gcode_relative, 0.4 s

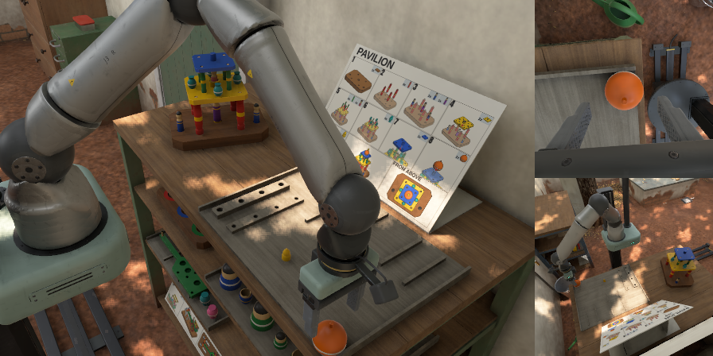R 335 -429 944, 0 1 -100, -100 0 0, 76. Base. Camera -2 -743 1533, 46 67 -59, 83 -56 0

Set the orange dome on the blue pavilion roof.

G91 G1 X-0.9 Y0.0 Z-5.5 A0.0 B0.0 C-0.3 S75.8
